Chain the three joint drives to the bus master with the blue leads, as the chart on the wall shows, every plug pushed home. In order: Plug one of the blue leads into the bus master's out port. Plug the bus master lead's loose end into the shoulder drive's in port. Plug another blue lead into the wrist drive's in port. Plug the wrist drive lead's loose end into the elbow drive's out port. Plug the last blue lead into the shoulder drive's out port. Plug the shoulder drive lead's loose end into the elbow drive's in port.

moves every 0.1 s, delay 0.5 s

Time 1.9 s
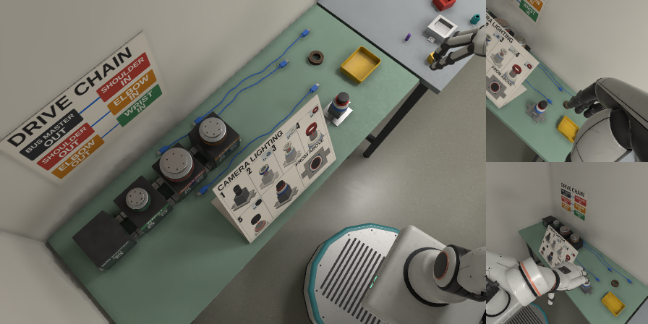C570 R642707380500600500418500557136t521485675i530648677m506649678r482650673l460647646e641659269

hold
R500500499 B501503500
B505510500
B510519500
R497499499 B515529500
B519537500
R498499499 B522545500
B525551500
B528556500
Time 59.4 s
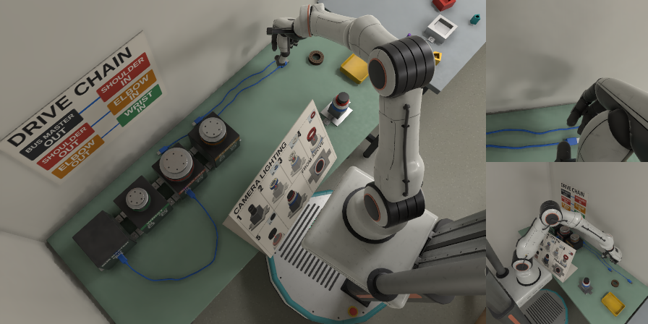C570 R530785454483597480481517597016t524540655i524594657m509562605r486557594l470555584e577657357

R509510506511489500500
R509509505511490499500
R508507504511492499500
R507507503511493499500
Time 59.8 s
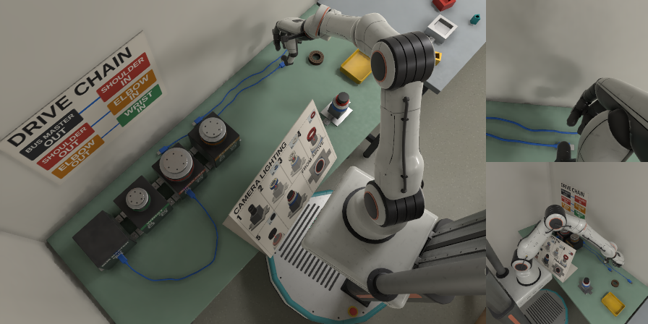C570 R535790459486598486461508592016t524540655i524594657m509562605r486557594l470555584e580660362

R506507502511493499500
R506507502511494500500
R505504502509496500500
hold
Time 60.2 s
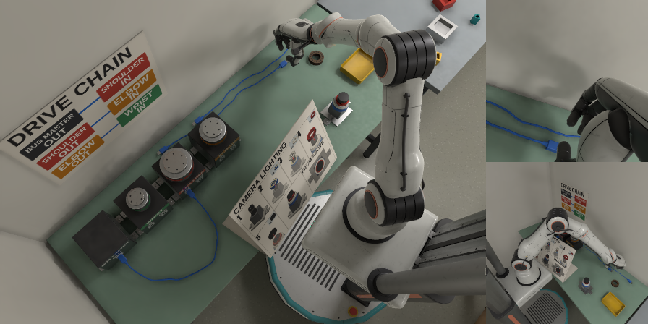C570 R539795463489599499448495585016t524540655i524594657m509562605r486557594l470555584e582662365

hold
R500500499
hold
hold
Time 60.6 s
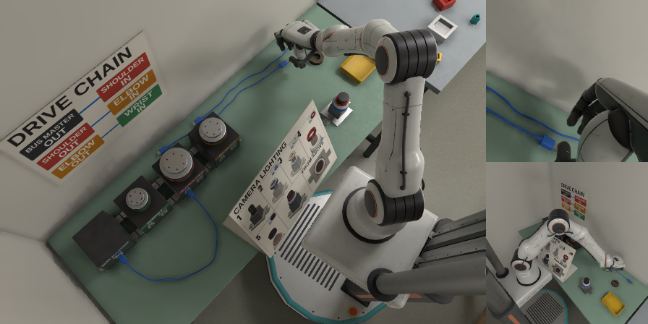C570 R541798465489599513440483579016t524540655i524594657m509562605r486557594l470555584e583663366

hold
R500498498
hold
R499499498
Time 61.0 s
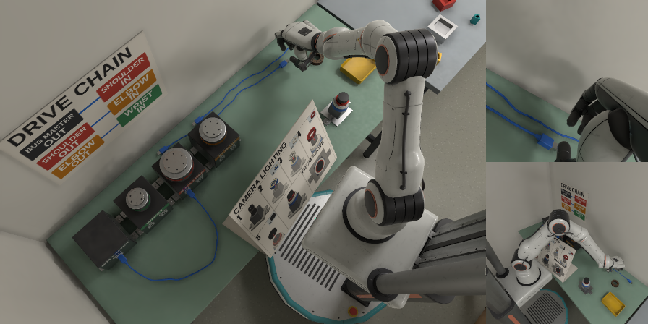C570 R541798465489598514440483578016t524540655i524594657m509562605r486557594l470555584e583663366

hold
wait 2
R496509496500499500500
R492519493500498500500
R492522493
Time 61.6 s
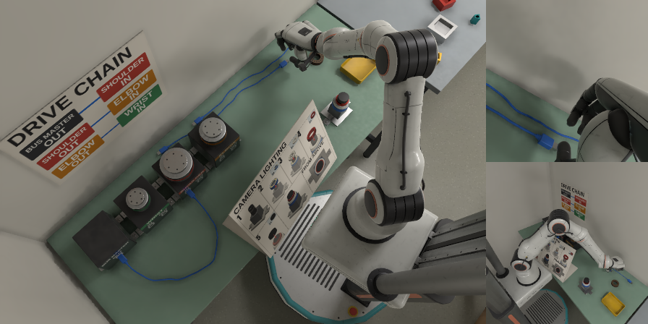C570 R541798465489598514440483578016t524540655i524594657m509562605r486557594l470555584e583663366

R495518495501499500500t500505500i500497500
R498512497t500507500i500495500
R500509499i501495500
Rt500502500i501494500
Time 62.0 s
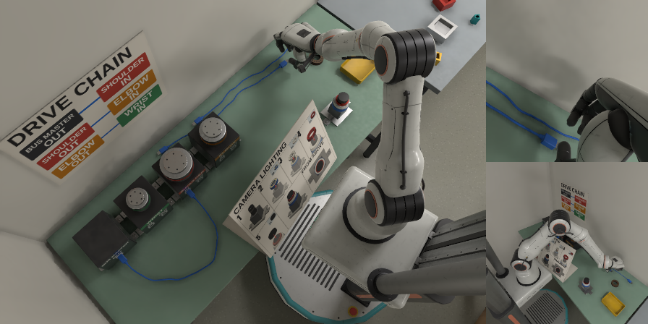C570 R539802463489599513439483577016t524540655i524594657m509562605r486557594l470555584e582665368

R501501499i501494500
Rt500501500i500494500
Rt500502500i500494500
Rt500503500i500494500
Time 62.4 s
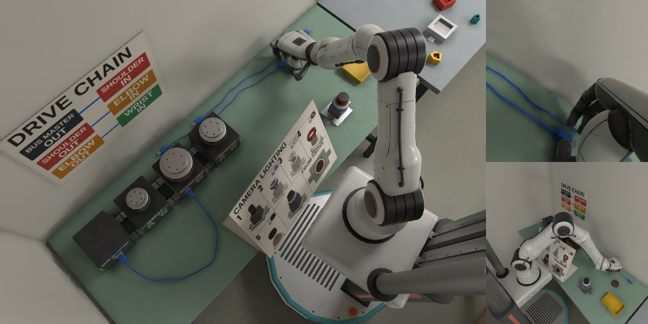C570 R538809462489598514438482577008t524546655i525590657m509561605r486557594l470555584e581668371

Rt500500499i500499499
Rt501503498i501496497m500500499r500500499
Rt501507497i502493496m500500496r500500496l500501497
Rt501510496i502491495m500500495l501501496
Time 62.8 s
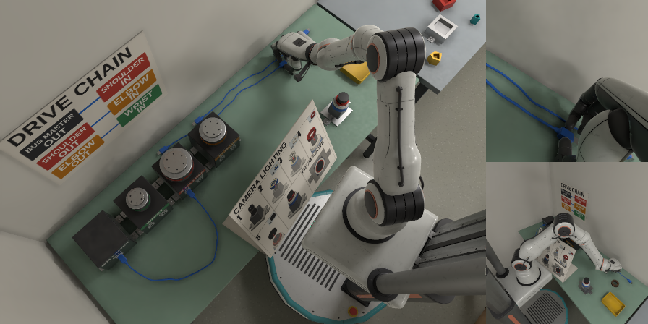C570 R538809462489598514438482577004t524547655i525584657m509561605r486557594l470555584e581668371

R500498499t501509496m500500495r500500496
R500493499t501510496i501491496m500500495r500500496l501501496
R500487499m500500496r500500496
R500482499m500500496r500501496l500501497
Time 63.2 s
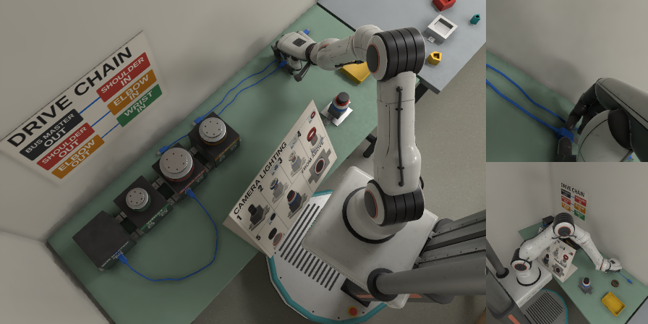C570 R538809462489598514438482577003t524548654i526582656m509561604r486557592l470555583e581668371

R500481499m500500496r500501496l500501497
R500486499m500500496r500501496l500501497
Rm500500496r499501496l500501497
hold
